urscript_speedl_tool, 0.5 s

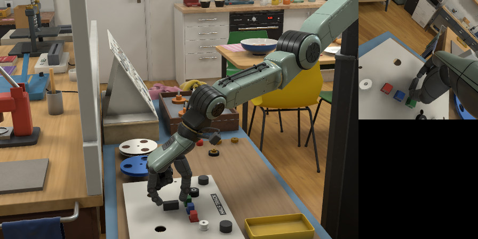R -35 596 1073, 9 100 1, -98 9 -18, 25, tips 21 26 149, 20 87 150, 8 54 76, -13 51 67. Base. Camera 656, -1 34 94, 100 2 0

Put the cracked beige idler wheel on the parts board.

speedl(in_tool([-0.001, -0.006, -0.058, 0.00, 0.00, 0.00]), a=5)
rq_move(204)
set_thumb([-0.002, 0.003, 0.000])
set_index([0.000, -0.002, 0.000])
set_middle([0.000, -0.001, 0.024])
set_ring([0.000, -0.005, 0.021])
set_base([0.000, 0.000, 0.000])
